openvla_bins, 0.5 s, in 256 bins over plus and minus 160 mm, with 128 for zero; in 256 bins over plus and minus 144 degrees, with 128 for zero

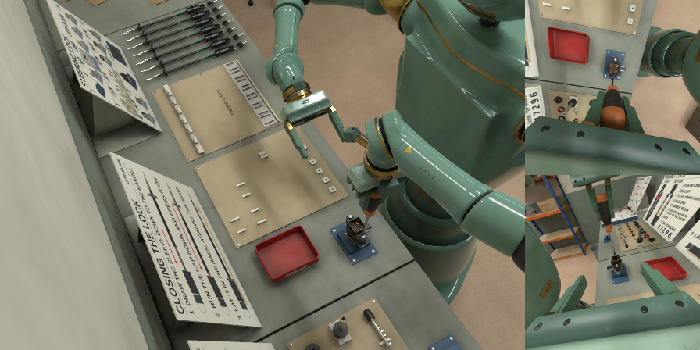R 143 -70 1167, 43 88 -20, -89 38 -23, 95. L 225 51 1026, 4 56 83, 92 -34 18, 29. Base. Camera 1919, -5 -57 -82

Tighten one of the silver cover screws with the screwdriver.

128 128 128 128 128 128 221 128 130 127 125 97 82 0 128 128 128
